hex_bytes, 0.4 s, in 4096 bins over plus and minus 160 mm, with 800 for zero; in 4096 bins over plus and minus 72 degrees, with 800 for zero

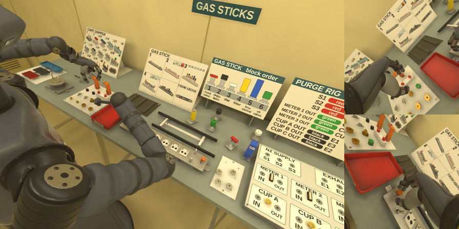R -197 617 648, 0 100 1, 2 -1 100, 26, tips 14 26 125, 24 67 126, 6 67 125, -10 41 63, -22 40 57. L -395 486 800, 0 100 0, -71 -1 -71, 43, tips 15 -18 125, 23 -76 126, 6 -75 125, -10 -40 66, -21 -39 59. Base. Camera 1520, 5 66 75, 100 -8 0

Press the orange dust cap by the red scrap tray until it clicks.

7A573775C80B7FC801BAB8008008008008008008008008008017FF80F80C7FD80E8008008008008008008E1800800800800800800800800800800800800800800800800800800
